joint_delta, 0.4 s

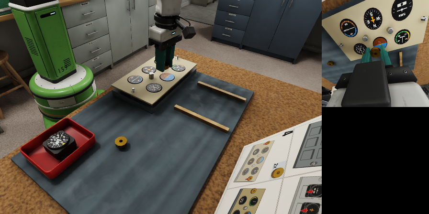R joints 72 81 -105 116 75 -81 -122, 773 -166 101, 0 0 -100, 19 98 0, 28. Torso joints 475. Camera 1037 -670 421, -35 66 -66, 87 50 4

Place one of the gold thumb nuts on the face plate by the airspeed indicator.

R465502485546486502411472
